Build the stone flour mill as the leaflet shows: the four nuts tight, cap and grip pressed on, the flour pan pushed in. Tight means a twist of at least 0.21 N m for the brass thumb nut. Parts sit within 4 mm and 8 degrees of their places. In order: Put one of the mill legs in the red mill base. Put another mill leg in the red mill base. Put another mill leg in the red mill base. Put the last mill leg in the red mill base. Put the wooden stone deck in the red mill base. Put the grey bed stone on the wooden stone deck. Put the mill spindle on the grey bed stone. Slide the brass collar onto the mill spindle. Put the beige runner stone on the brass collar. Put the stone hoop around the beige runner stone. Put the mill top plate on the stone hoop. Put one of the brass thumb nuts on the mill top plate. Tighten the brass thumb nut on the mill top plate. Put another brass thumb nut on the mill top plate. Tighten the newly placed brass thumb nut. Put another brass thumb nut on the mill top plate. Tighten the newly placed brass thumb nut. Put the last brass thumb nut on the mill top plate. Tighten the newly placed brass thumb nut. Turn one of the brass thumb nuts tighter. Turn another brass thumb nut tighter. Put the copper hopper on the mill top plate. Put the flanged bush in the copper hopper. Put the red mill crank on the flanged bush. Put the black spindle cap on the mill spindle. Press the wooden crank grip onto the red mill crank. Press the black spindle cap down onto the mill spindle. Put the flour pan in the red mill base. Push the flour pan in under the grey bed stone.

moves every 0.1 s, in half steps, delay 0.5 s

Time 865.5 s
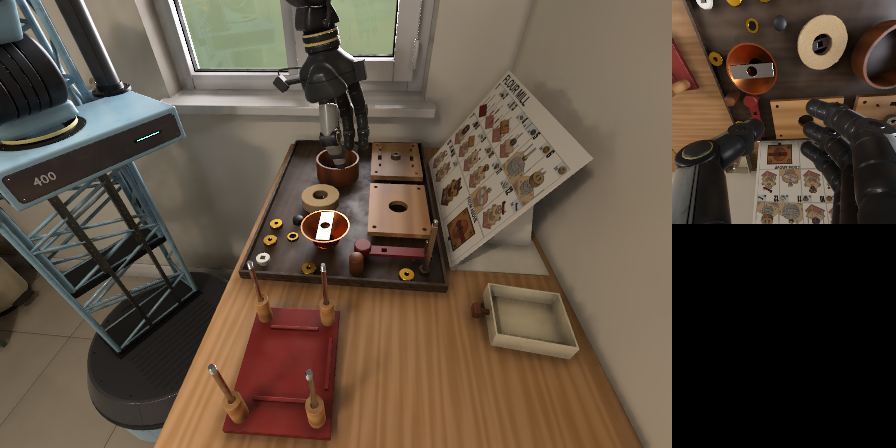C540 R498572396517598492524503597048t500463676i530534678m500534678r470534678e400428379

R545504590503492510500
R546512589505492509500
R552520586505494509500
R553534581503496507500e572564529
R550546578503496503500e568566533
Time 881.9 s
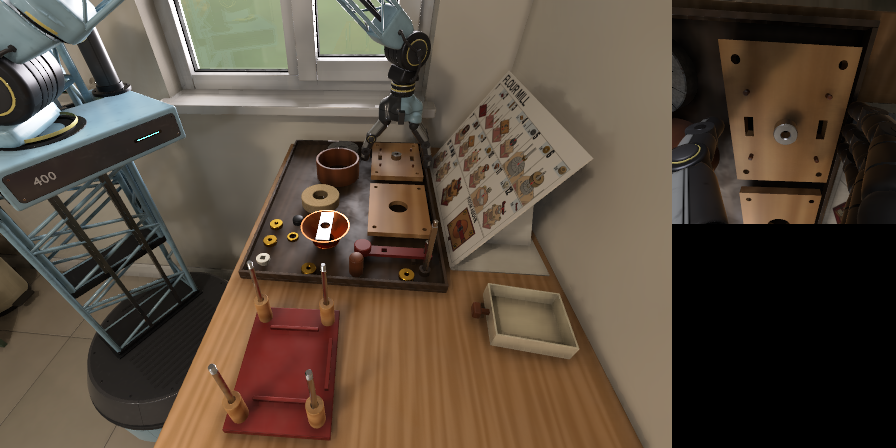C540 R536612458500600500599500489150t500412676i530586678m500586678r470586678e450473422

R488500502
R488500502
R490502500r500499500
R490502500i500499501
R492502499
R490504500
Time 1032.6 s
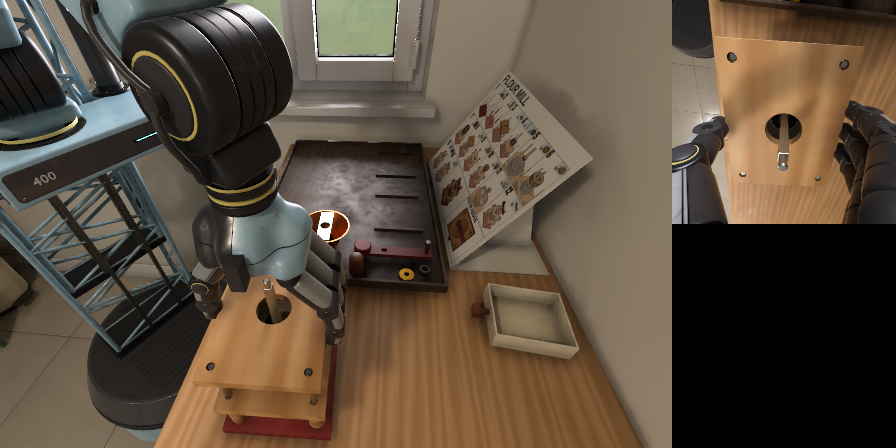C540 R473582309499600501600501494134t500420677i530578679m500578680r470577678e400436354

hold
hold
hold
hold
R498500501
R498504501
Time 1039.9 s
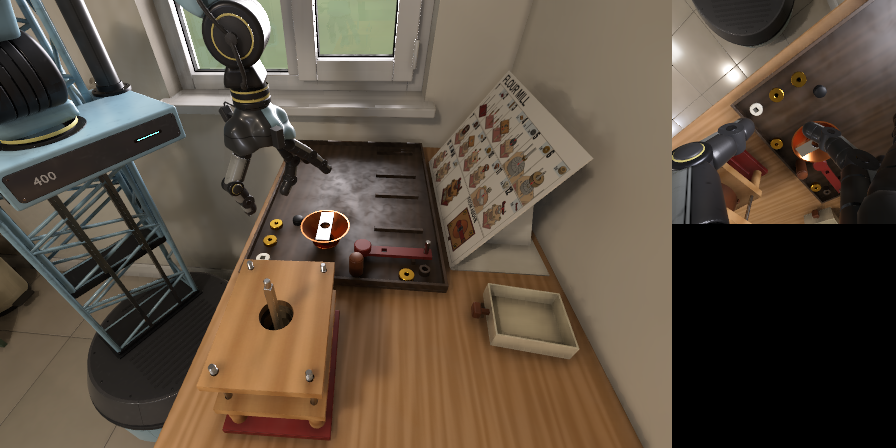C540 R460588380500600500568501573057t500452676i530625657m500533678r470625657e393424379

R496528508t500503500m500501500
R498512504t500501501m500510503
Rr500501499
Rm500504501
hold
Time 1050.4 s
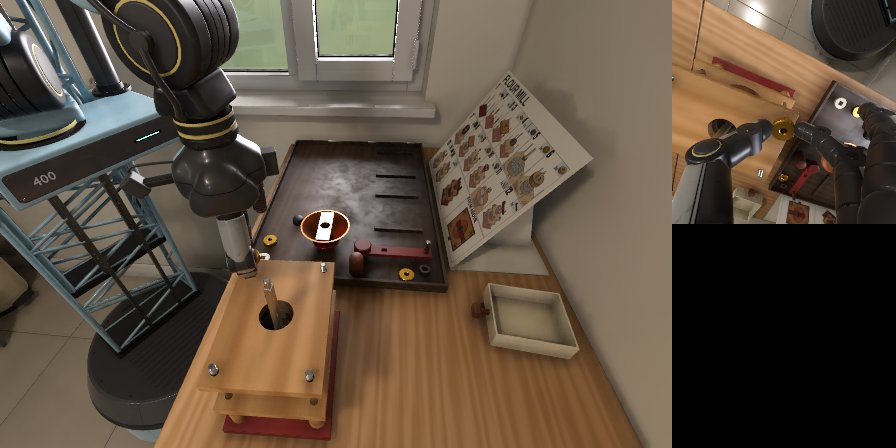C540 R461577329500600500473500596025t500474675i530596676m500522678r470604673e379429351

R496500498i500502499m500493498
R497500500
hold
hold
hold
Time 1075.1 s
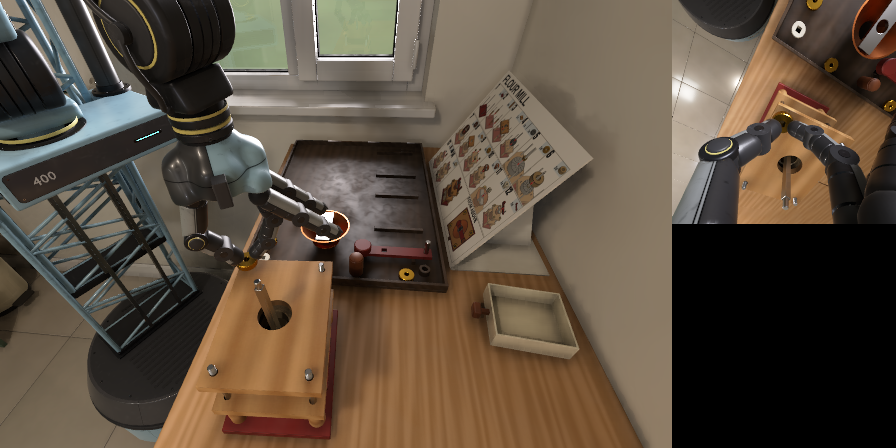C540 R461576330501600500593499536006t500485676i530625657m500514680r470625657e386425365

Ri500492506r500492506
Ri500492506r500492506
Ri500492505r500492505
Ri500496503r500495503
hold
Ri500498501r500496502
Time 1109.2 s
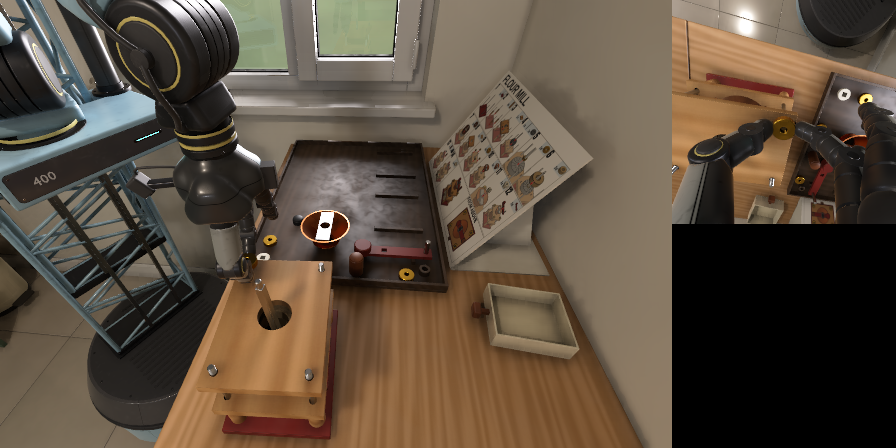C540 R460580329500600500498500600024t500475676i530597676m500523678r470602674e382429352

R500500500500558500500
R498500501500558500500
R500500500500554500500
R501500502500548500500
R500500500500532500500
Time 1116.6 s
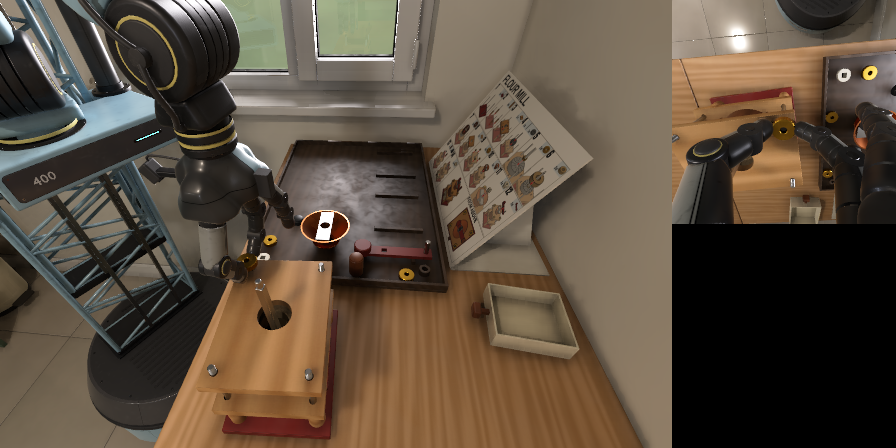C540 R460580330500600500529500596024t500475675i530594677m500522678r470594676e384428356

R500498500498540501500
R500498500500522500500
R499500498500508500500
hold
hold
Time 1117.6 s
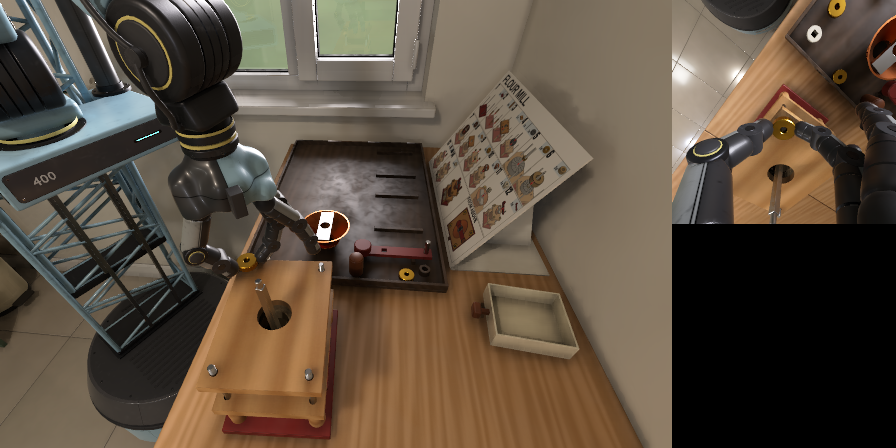C540 R460580330500600499585501553024t500475676i530594677m500522678r470594676e388427362

Rt500498500m500500499
Rt500496500i500502499m500504500r500502499
Rt500496500m500505500
Ri500504498r500504498
Ri500516491r500516492
R500500500500494500500i500519489r500520489
R500500500500476500500i500519488r500516490
R498498501500452500500i500515489r500514489
R498498501500426500500i500510492r500510492
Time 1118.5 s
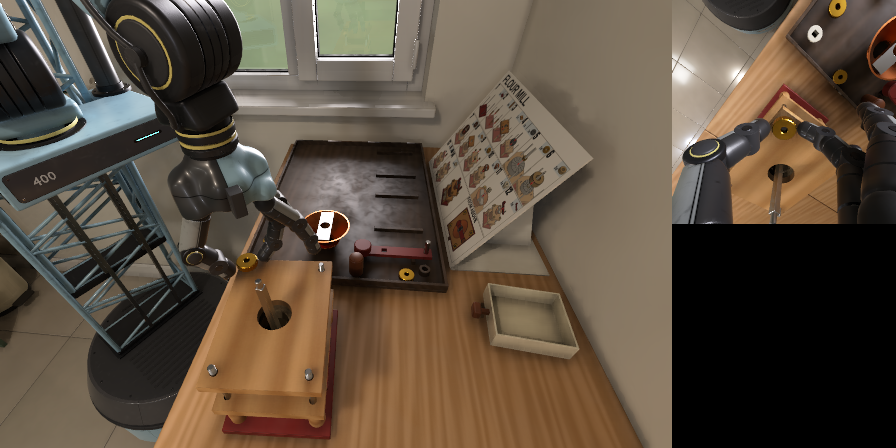C540 R460580330500600499585501553034t500470676i530596676m500528678r470596675e388427362

R500500500502410499500i500507494r500508494
R499502498502404499500r500504497
R499502498500402500500
R499500498500400500500
R500498500500400500500r500501499
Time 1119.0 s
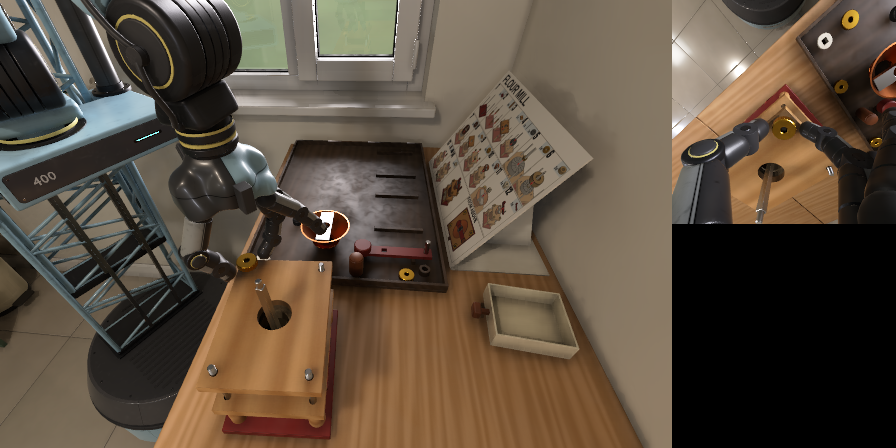C540 R460580330500600499575501567037t500469676i530617663m500529678r470616664e387427361

R500500500501398502500
R501500502500398500500
R501500502500398500500
R498500501500402500500
R500500500502418499500
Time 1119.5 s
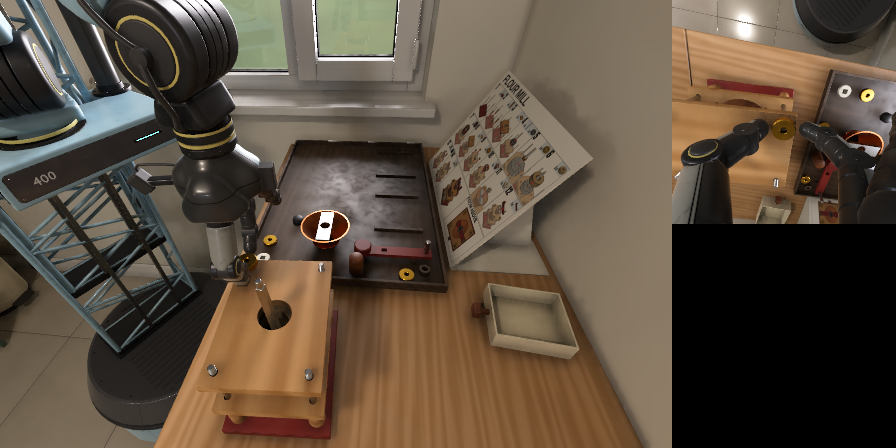C540 R460580329500600500490500599037t500469676i530624657m500529678r470624657e382429353

R502500499503440500500
R499500498500468500500
R500500500
R500500503500500500500
hold
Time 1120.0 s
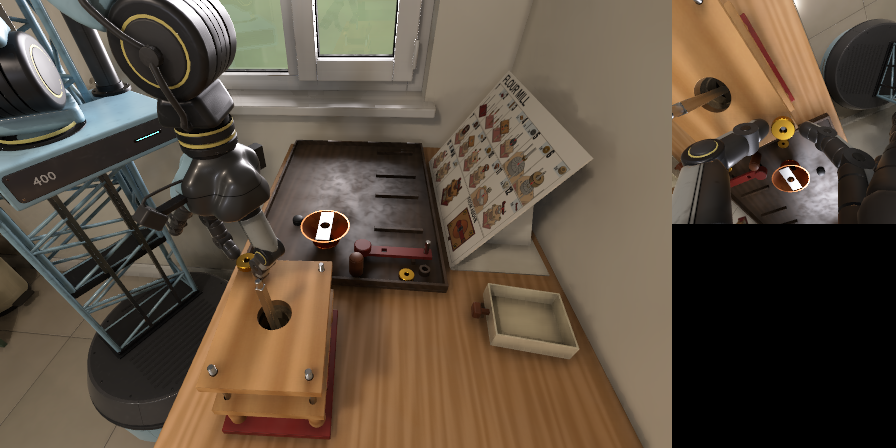C540 R460580329500600500416500554037t500469676i530624657m500529678r470625657e376432343

hold
Rt500502500m500498500
R500500500t500505500m500494500
hold
Rt500505500m500494500
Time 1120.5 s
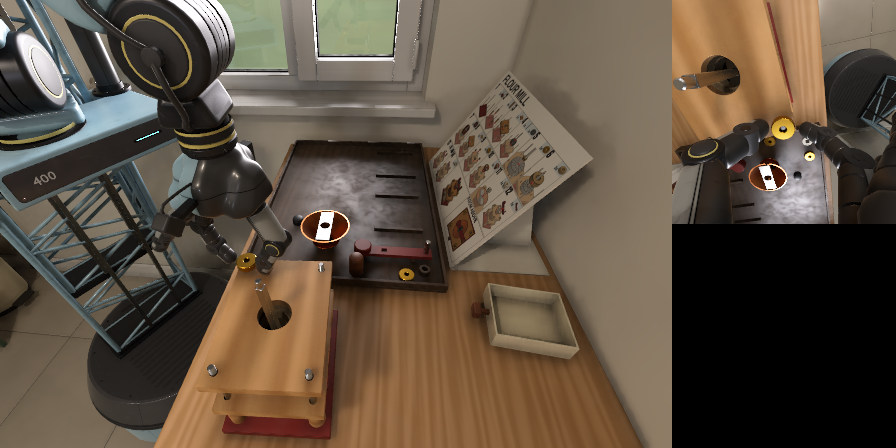C540 R460580330500600500407500536037t500469676i530624657m500529678r470625657e374434339

Rt500505500m500494500
Rt500501499m500497499
Rt500504498i500498502m500493497r500497503
Rt500507498i500493506m500489496r500493506
Rt500508498m500488496
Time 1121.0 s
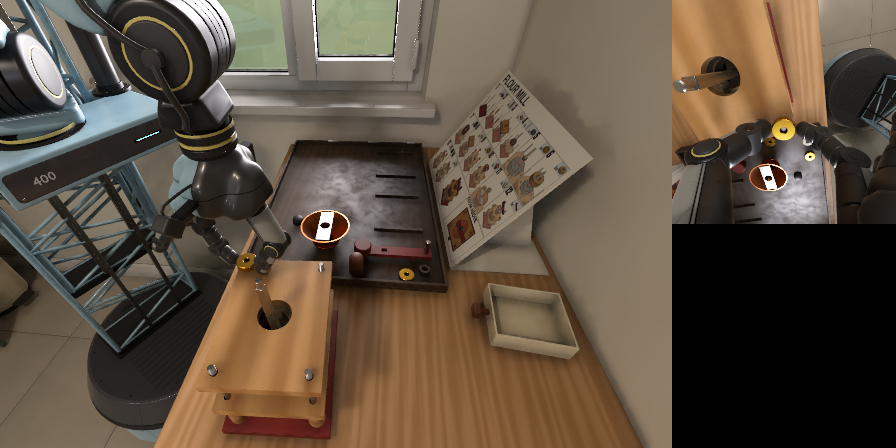C540 R460580329500600501407500536028t500473676i530624657m500525678r470625657e375434339

Rt500508498i500492506r500492506
Ri500492506m500488496r500492506
Ri500492506r500492506
Ri500492505r500492505
Ri500492505r500492505
Ri500492505r500492505
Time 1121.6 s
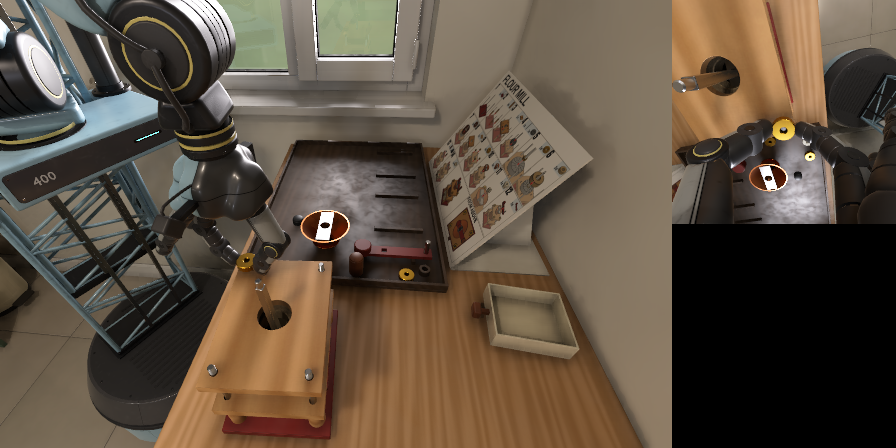C540 R460580329500600501407499536025t500474676i530618662m500523678r470619662e375434339

Ri500492505r500492505
Ri500492504r500492504
R500498500500502500500
R500498500500518500500
R500500500500534500500i500496501r500496502
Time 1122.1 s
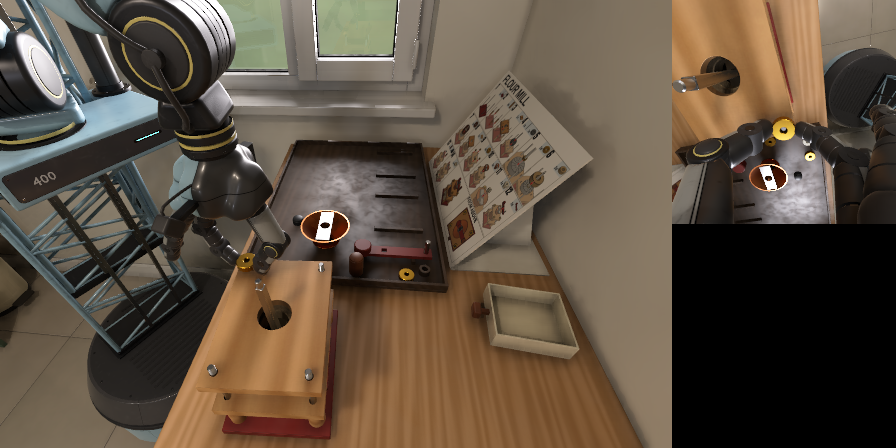C540 R460580329500600501407500536025t500474676i530606670m500523678r470607670e375434339

R500500500500548500500
R500498500500556500500
R500498500500558500500
R500500500498558501500
R500498500498558501500
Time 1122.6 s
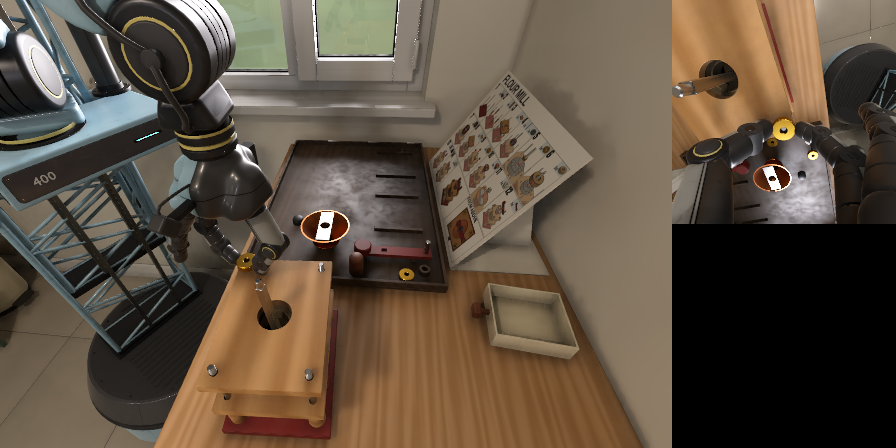C540 R460580329500600501410499543025t500475676i530597675m500523678r470598675e375433340

R500498500500558500500
R499500498500558500500
R499500498500558500500
R500498500500558500500
R500498500500558500500
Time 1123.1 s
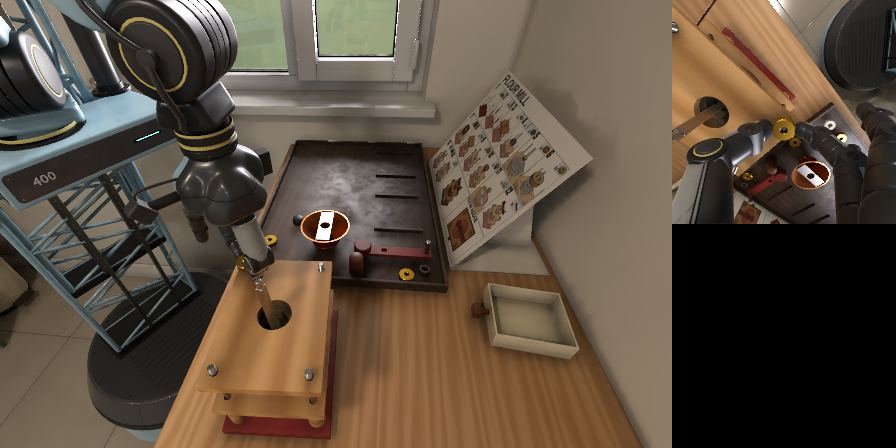C540 R460580329500600500442500581025t500475676i530594676m500523678r470595677e378431345

R500500500500558500500
R500500500498558501500
R498498501498558501500
R500498500500558500500
R499498498500560500500
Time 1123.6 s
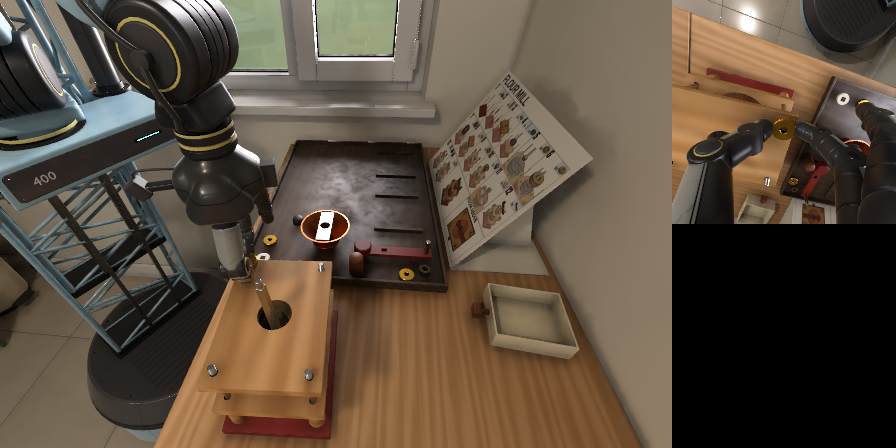C540 R460580329500600501490499600024t500475676i530594676m500523678r470595677e381429351

R499498498500558500500
R500500500500558500500
R500500500500558500500
R500498500500552500500
R500498500500544500500
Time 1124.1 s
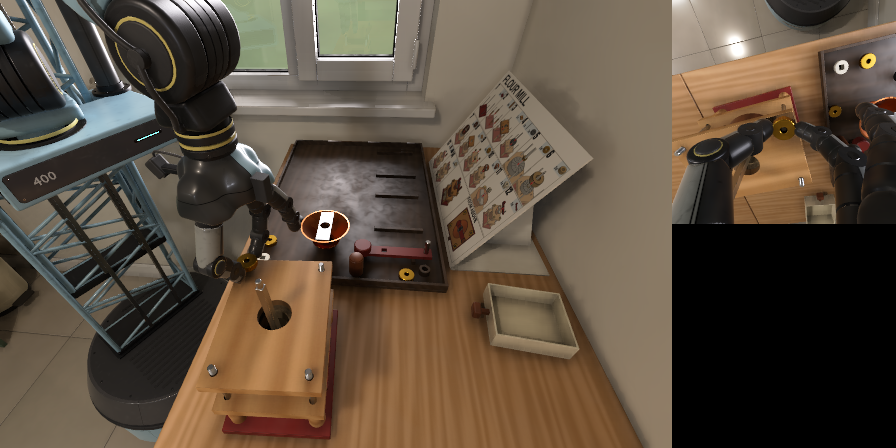C540 R460580330500600500542500591024t500475676i530594676m500523678r470595677e384428356

R498500501500526500500
hold
hold
R499498498t500505498m500491497
Rt500502499m500497499
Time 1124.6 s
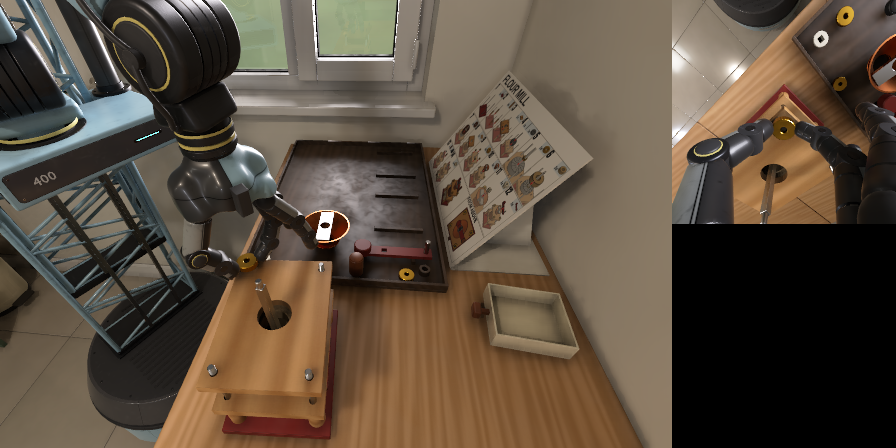C540 R460580330500600500580500559024t500475676i530594676m500523678r470595677e387427361

Rt500499500m500501500
hold
Rt500499500
Rt500498500m500500499
Rt500496500i500502499m500503500r500502499
Rt500495500i500511495m500505500r500511494
Ri500520489r500517491
Rt500498500m500502500r500522486
R501500502500498500500i500516490r500516489
R501500502500480500500i500512492r500513490
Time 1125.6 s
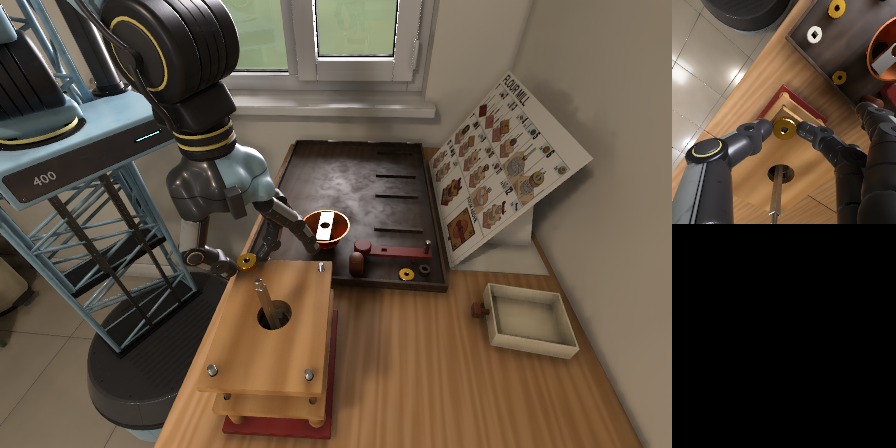C540 R460580330500600500585500553029t500473676i530594676m500525678r470595677e387427362

R500500500500458500500i500510492r500508493
R499500498500432500500
R500500500500412500500i500504496r500503498
R500500500500402500500
R498502501499400498500i500505496
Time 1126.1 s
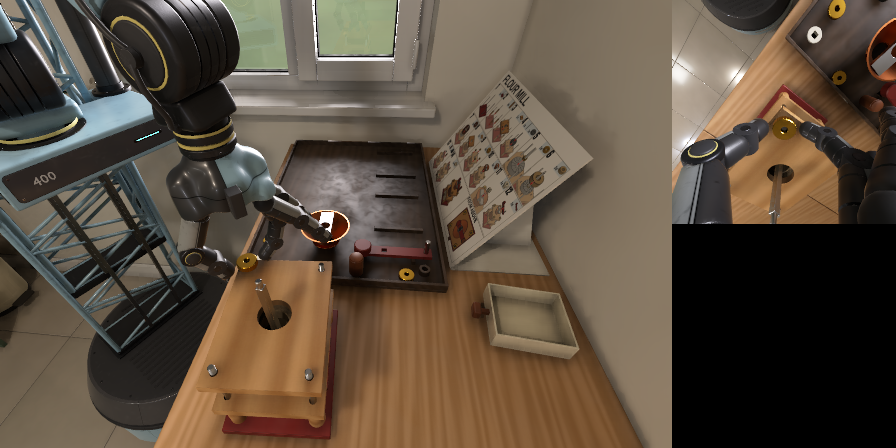C540 R460580330500600500584500555037t500469676i530617663m500529678r470617663e387427362

R497502500499398498500i500503497
R500500500500398500500i500503497
R502500499500398500500
R500500500502398499500
R498500501502398499500
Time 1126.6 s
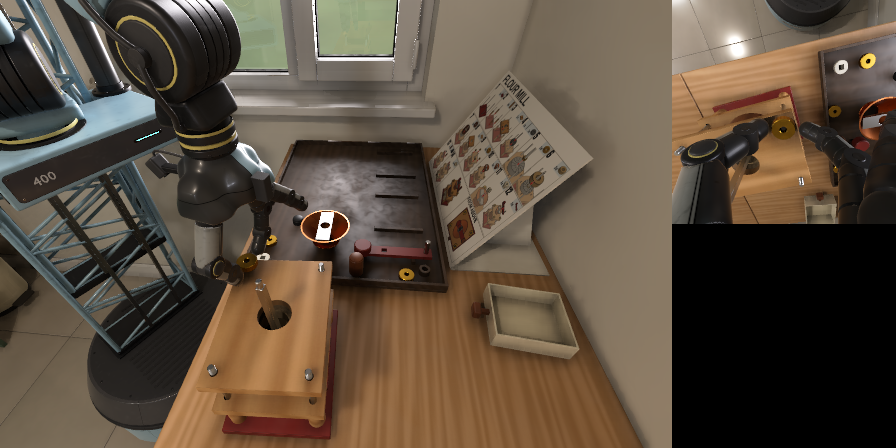C540 R460580330500600500529500596037t500469676i530621660m500529678r470625657e384428356

R499500498500400500500
R500500497500416500500
R499500498502438499500
R498500501502466499500
hold
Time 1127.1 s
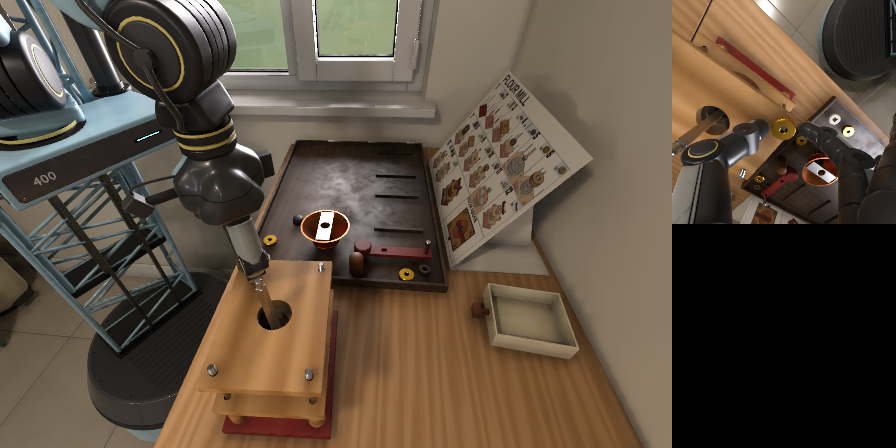C540 R460580330501600500441500580037t500469676i530625657m500529678r470625657e379430347

R501500502500498500500
hold
hold
Rt500501500m500498500
Rt500505500m500495500
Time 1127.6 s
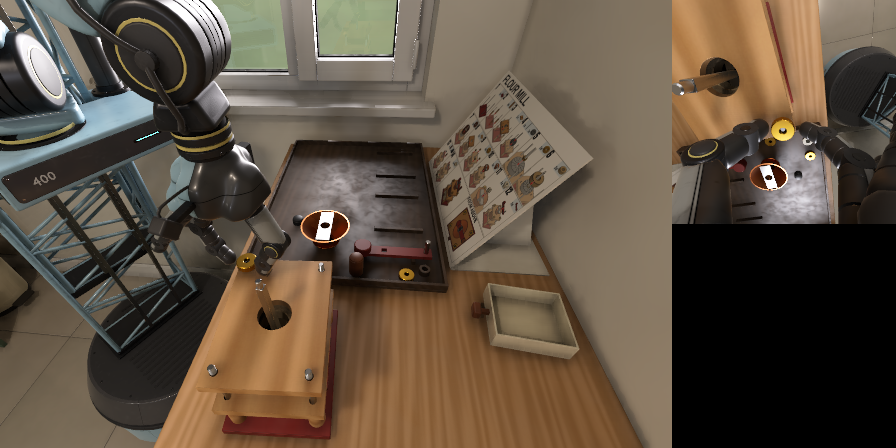C540 R460580329501600501407500536037t500469676i530625657m500529678r470625657e374434339

Rm500495500
Rt500505500m500495500
Rt500502500m500495500
Rt500499500m500495500
Rt500502499m500497499
Rt500506498i500496503m500493497r500496503
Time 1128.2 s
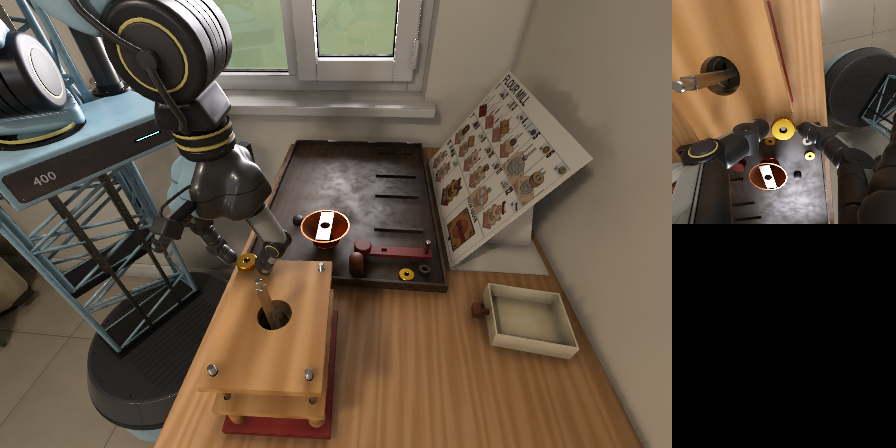C540 R460580329501600501406500535034t500470676i530625657m500528678r470625657e374434339

Rt500509497i500493506m500490496r500493506
Ri500493506m500489496r500493506
Rt500508498i500492506r500492506
Ri500492506r500492506
Ri500492506r500492506
Ri500492505r500492505
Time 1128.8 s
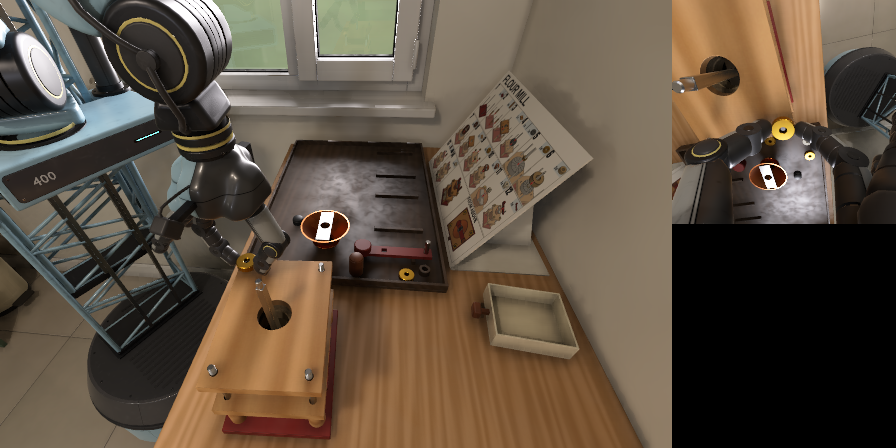C540 R460580329501600501407500536026t500473676i530623658m500523678r470622659e374434339

Ri500492505r500492505
Ri500492505r500492505
Ri500492505r500492505
Ri500492504
hold
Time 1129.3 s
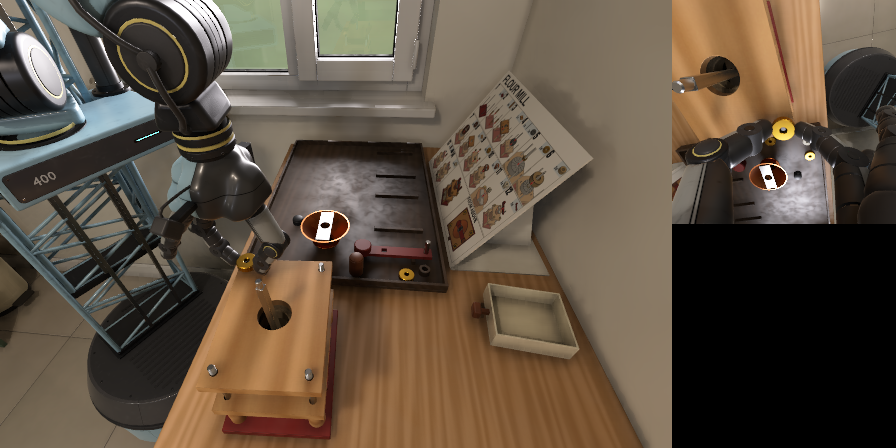C540 R460580329501600501407500536025t500474676i530611667m500522678r470611668e374434339

R500500500500502500500
R500500500500516500500i500496501
R500500500500534500500
R500498500500548500500
R499498498498554501500
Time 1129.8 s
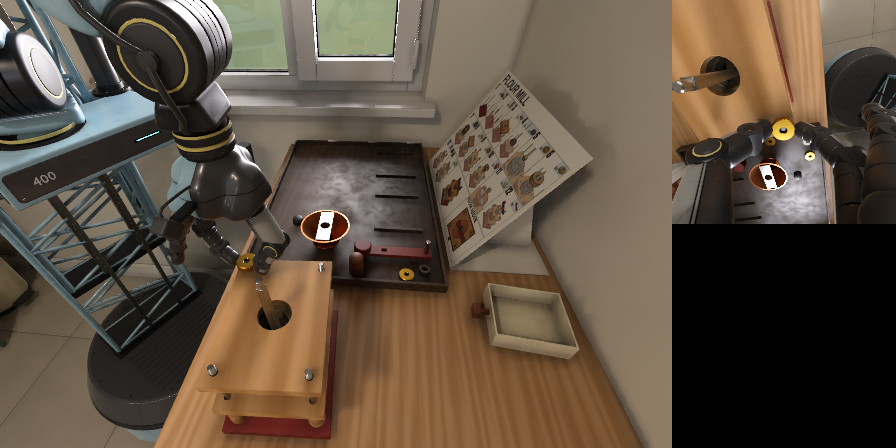C540 R460580329501600501407500536025t500474676i530599675m500522678r470600675e374434339

R500500500498558501500
R500500500500558500500
R500498500500558500500
R500500500501558502500
R500500500501560502500
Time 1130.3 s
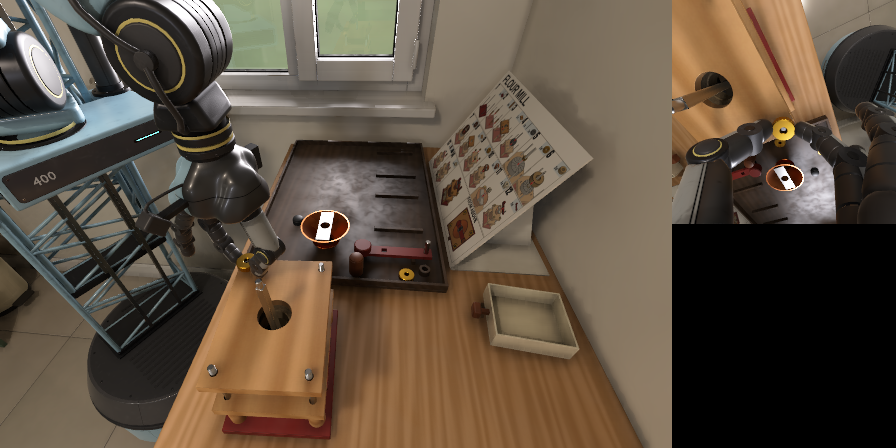C540 R460580329501600501419500558025t500474676i530594676m500522678r470599675e375433341

R500500500500558500500
R500500500500558500500
R500500500500558500500
R499500498501558502500
R499500498501558502500
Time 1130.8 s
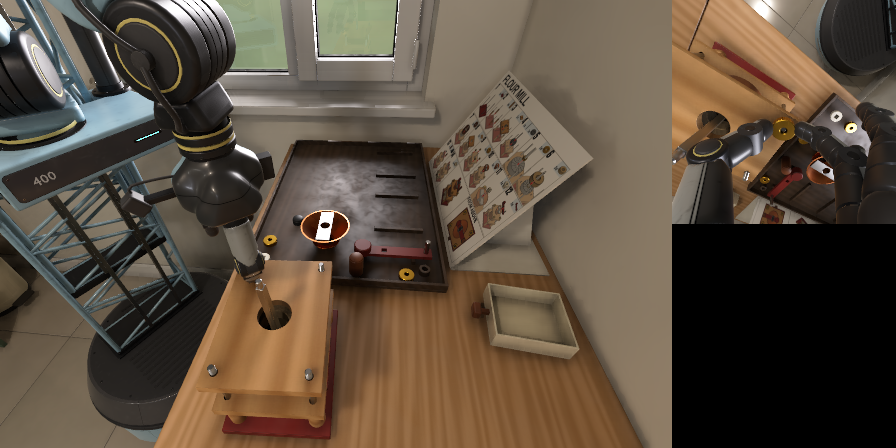C540 R460580329500600501459499591024t500475676i530594676m500522678r470599675e379430347

R500500500501558502500
R500500500500558500500
R500500500500558500500
R499500498500558500500
R499500498501558502500
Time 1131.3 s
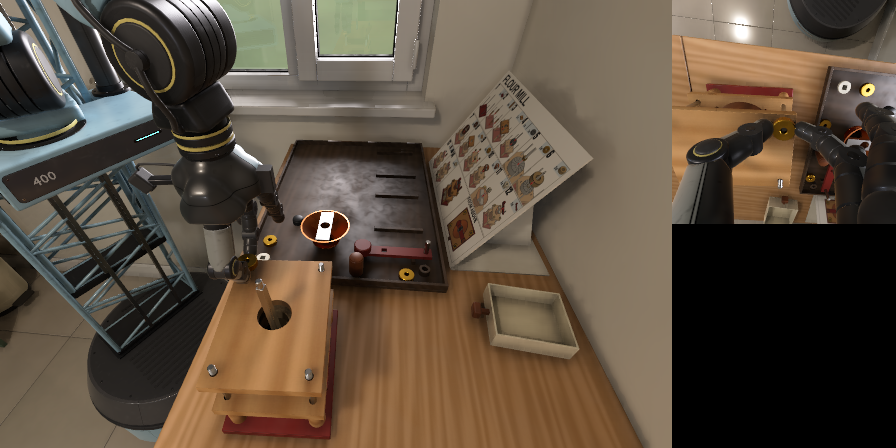C540 R460580329500600501510499599024t500475675i530594676m500523678r470599675e382429353

R500500500501558502500
R500500500501554502500
R500500500500546500500
R499500498500528500500
R499498498
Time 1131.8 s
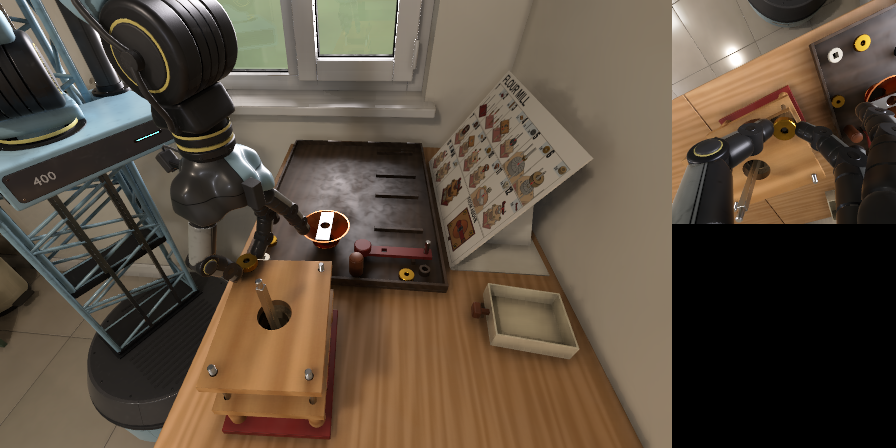C540 R460580330501600501559499581024t500475675i530594676m500523678r470599675e385428358

hold
hold
Rt500503499m500493498
Rt500501500m500499500
Rt500499500m500501500
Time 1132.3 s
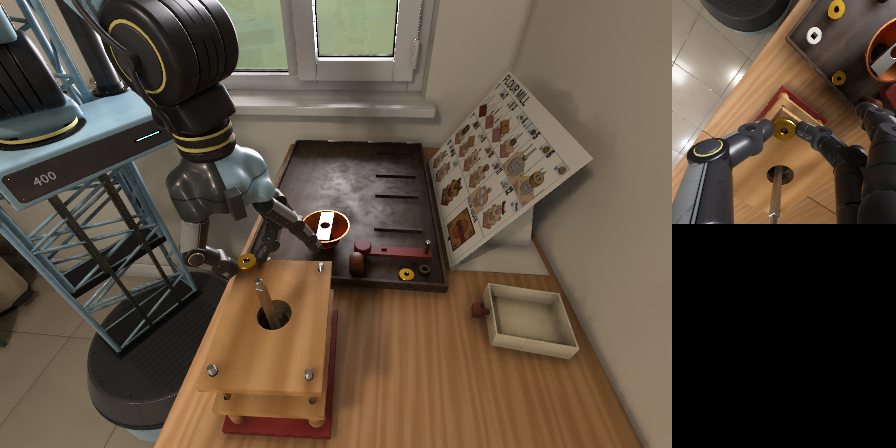C540 R460580330500600501585499553024t500475675i530594676m500523678r470599675e387427361

hold
R500500500t500499500m500500499
Rt500498500m500501500
Rt500496500i500504498m500504500r500503498
Rt500496500m500504500
Ri500508496m500503500r500507496
Rt500498500i500517491m500501500r500514491
R500500500500492500500i500517491r500516490
R500500500500472500500t500499500i500519488r500514490
R500500500500448500500i500512491r500511491
R500500500499424498500i500509493r500507494
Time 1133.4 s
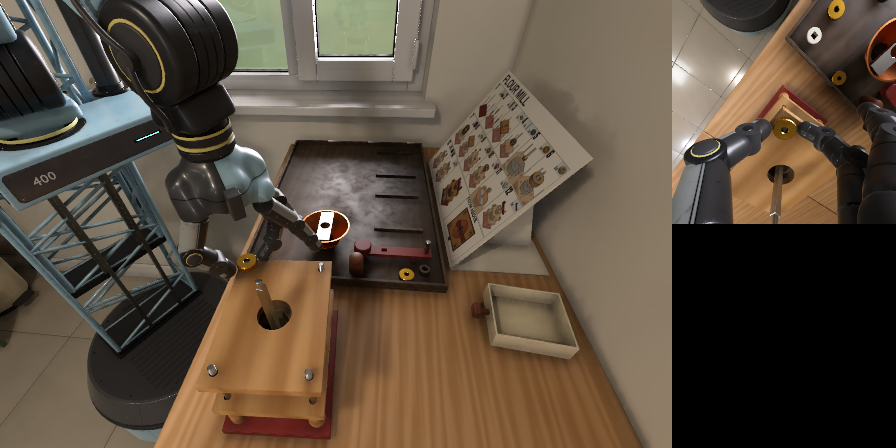C540 R460580330500600501585499553033t500471676i530596675m500528678r470601674e387427361

R500500500499408498500i500505496r500505495
R500500500499400498500i500503497
R502500499502398499500
R500500500502396499500i500501499
R500500500500398497500i500505496r500501500
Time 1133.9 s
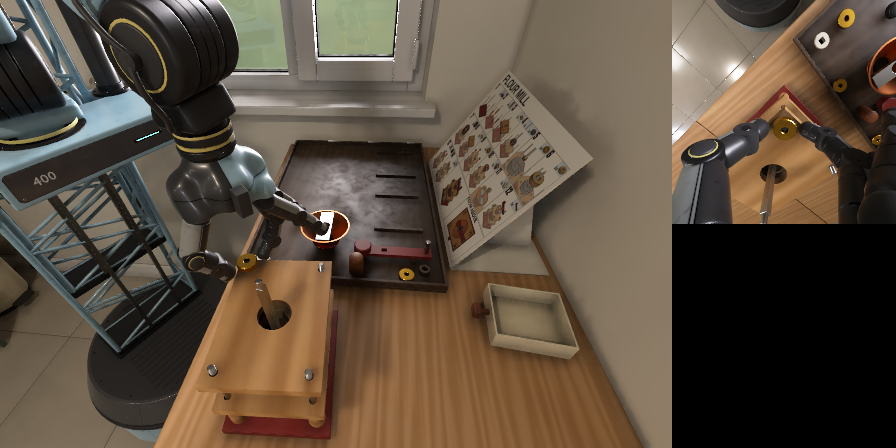C540 R460580329500600501577499564036t500470676i530617663m500529678r470618663e386427359

R500500503500398497500i500505496
R501500502499398498500i500502498
R502502499499398498500
R499502498502406499500i500500499
R499500498502424499500
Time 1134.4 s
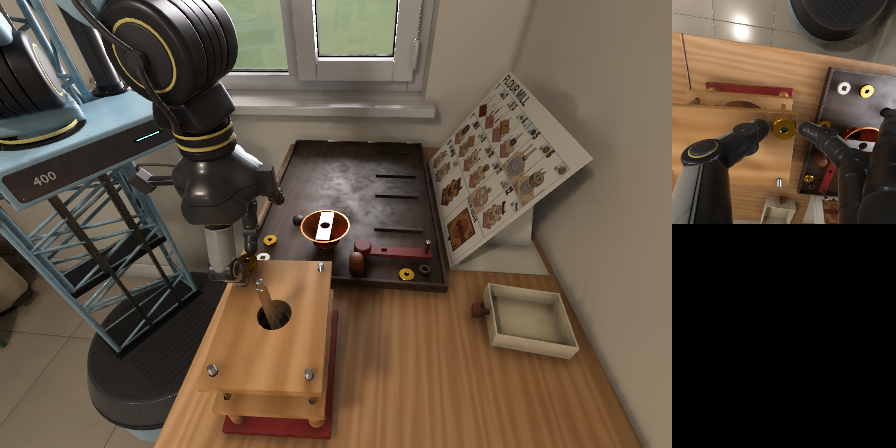C540 R460580329500600501493499600036t500469676i530621661m500529678r470624657e381429351

R500500500502448499500t500499500i500504496
R501500502500476500500
R500500500500494500500i500505496
R500500500i500505496
hold
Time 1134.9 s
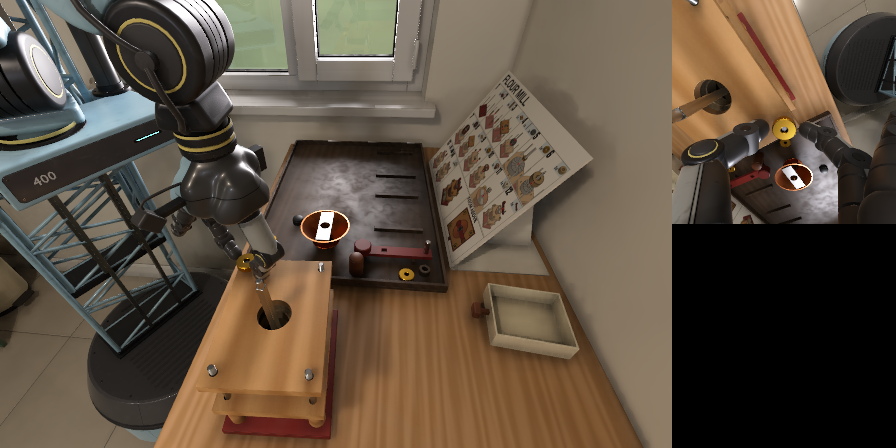C540 R460580329501600501417500556036t500469676i530622659m500529678r470625657e375433341

Rt500503500i500501499m500497500
Rt500505500m500495500
Rm500495500
Rt500505500i500501499m500495500
Rt500505500m500495500
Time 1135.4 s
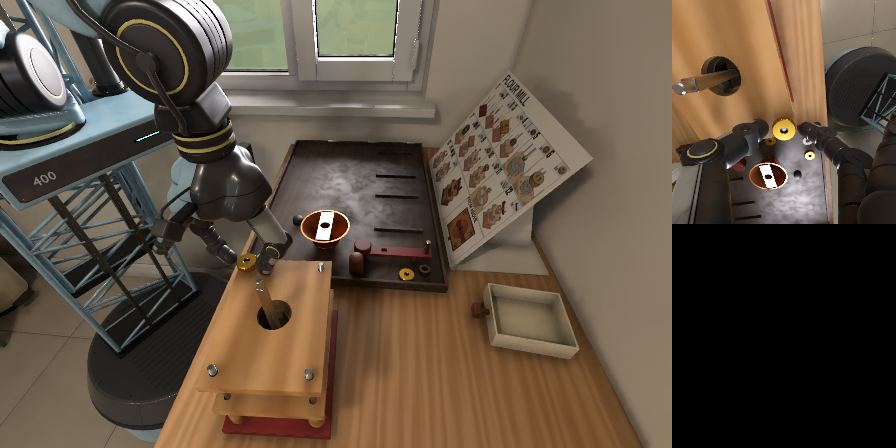C540 R460580329501600502406500535037t500469676i530624658m500529678r470625657e373434338

Rt500501500m500499500
Rt500502499i500501499m500495498r500499500
Rt500505498i500498502m500490496r500496503
Rt500507497i500493505m500487495r500492506
Ri500491507m500488496r500492506
Rt500507498i500491507r500494504
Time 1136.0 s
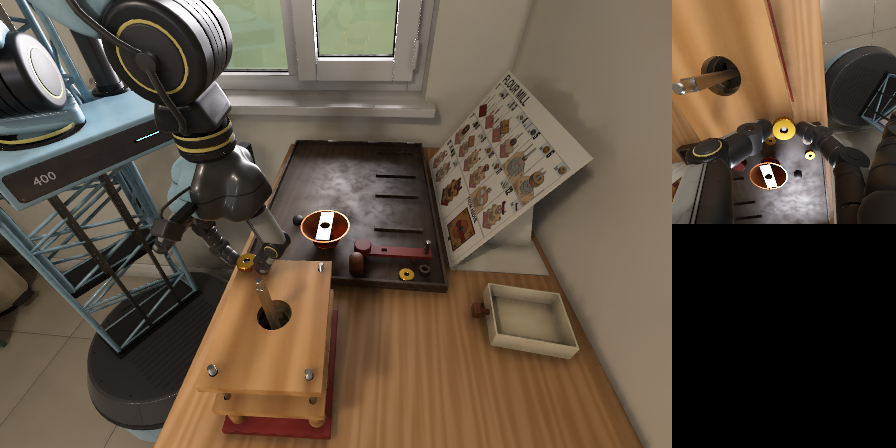C540 R460580329501600502407500536027t500474676i530623658m500524679r470625657e373434338

Ri500495504r500497502
Ri500498501
hold
Ri500499500r500503498
Ri500496503
